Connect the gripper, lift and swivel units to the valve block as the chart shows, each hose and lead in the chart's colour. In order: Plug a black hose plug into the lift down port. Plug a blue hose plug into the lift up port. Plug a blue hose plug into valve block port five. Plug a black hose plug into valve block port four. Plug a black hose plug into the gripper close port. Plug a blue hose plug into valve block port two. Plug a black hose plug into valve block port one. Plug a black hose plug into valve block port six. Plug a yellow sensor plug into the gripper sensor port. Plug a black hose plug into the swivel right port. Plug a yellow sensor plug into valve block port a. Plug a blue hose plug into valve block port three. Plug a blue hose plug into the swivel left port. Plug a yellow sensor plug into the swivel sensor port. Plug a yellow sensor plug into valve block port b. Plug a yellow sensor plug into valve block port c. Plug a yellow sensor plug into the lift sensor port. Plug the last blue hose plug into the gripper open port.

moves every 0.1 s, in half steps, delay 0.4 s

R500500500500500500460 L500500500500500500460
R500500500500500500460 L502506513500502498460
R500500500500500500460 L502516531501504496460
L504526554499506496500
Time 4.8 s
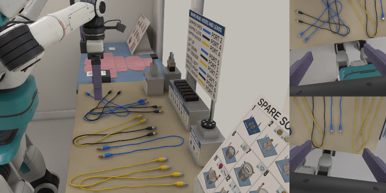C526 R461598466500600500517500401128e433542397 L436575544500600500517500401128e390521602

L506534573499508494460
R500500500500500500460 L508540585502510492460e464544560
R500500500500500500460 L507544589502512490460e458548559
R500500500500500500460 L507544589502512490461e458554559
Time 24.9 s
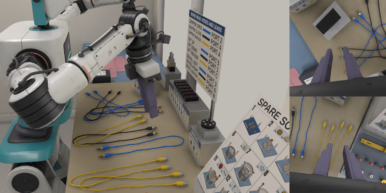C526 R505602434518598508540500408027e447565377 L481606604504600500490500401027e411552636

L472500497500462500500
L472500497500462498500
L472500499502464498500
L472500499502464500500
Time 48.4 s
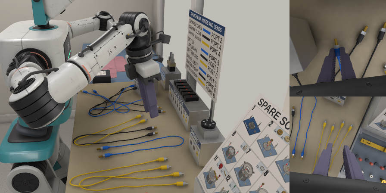C526 R505602434518598508540500408027e447565377 L502658574508600503533500406012e445571623

L564498417500512498500e558502416
L562500419500512498500
L559502423498512498500
L549510437498508498500
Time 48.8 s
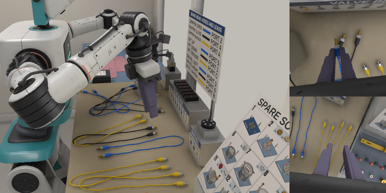C526 R505602434518598508540500408027e447565377 L512649561508600502527500404012e453567614

L535522457500506498500
L520530479
L507532493
L502520498
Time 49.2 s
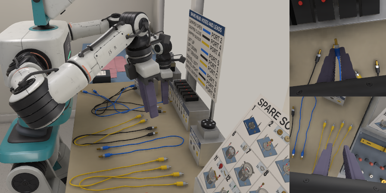C526 R505602434519598508540500408027e447565377 L525650544507600501518500402012e464569595

hold
hold
hold
L508498503
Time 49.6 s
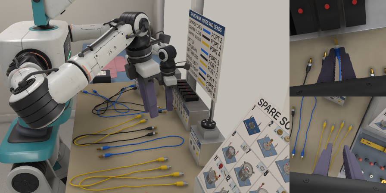C526 R505602434519598508540500408027e447565377 L528656539508600501516500401012e468573587

L513498504
L514500502
L512500502
L514500502
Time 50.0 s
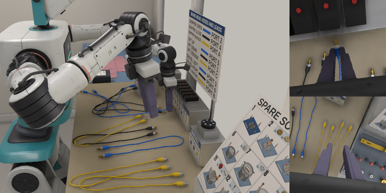C526 R505602434518598508540500408027e447565377 L528656539508600501516500401012e468574587

L514500502
L510500502
hold
hold
